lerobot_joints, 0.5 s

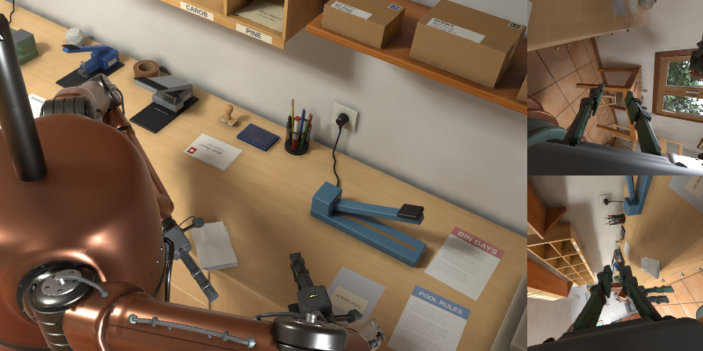R joints 99 54 -130 99 -129 -49 117, 480 -19 265, 1 97 -23, 10 -23 -97, 17. L joints 4 65 -65 120 -98 -6 20, 294 76 69, 47 -78 -42, -9 -52 85, 48. Torso joints 546. Camera 196 -804 1348, 17 69 -70, 98 -20 5
{"right_j1.pos": 98.9, "right_j2.pos": 53.7, "right_j3.pos": -130.2, "right_j4.pos": 98.8, "right_j5.pos": -129.3, "right_j6.pos": -48.7, "right_j7.pos": 116.6, "right_grip.pos": 12, "left_j1.pos": 4.4, "left_j2.pos": 65.2, "left_j3.pos": -65.4, "left_j4.pos": 119.7, "left_j5.pos": -97.7, "left_j6.pos": -6.3, "left_j7.pos": 19.9, "left_grip.pos": 35, "t1.pos": 546.1}

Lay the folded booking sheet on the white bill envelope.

{"right_j1.pos": 99.0, "right_j2.pos": 53.7, "right_j3.pos": -130.2, "right_j4.pos": 98.9, "right_j5.pos": -129.3, "right_j6.pos": -48.7, "right_j7.pos": 116.6, "right_grip.pos": 12, "left_j1.pos": -5.0, "left_j2.pos": 58.4, "left_j3.pos": -67.1, "left_j4.pos": 114.4, "left_j5.pos": -101.6, "left_j6.pos": -29.7, "left_j7.pos": 27.9, "left_grip.pos": 35, "t1.pos": 545.8}
